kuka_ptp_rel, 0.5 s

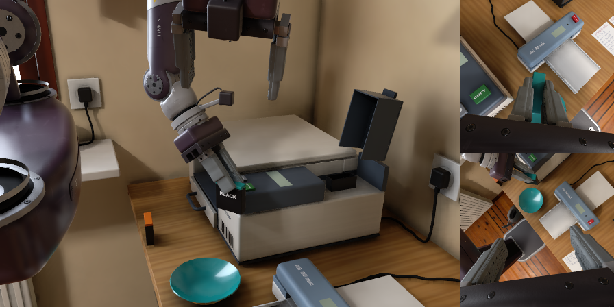R joints -4 -1 0 134 33 44 101, 335 -85 462, 11 39 -92, 87 -48 -10, 94. L joints 8 29 39 115 126 41 -6, 406 118 225, 41 -48 -77, -77 -64 -1, 17. Torso joints 843. Camera 169 -567 567, 30 88 -36, 95 -33 0

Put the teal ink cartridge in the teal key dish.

R: PTP_REL {A1 0.00, A2 -0.11, A3 -0.09, A4 -0.01, A5 -0.11, A6 0.17, A7 0.15}
L: PTP_REL {A1 1.41, A2 17.98, A3 5.98, A4 -12.00, A5 -0.59, A6 5.54, A7 -15.26}
L: GRIP(0.2)
SET_torso({t1 -0.9})
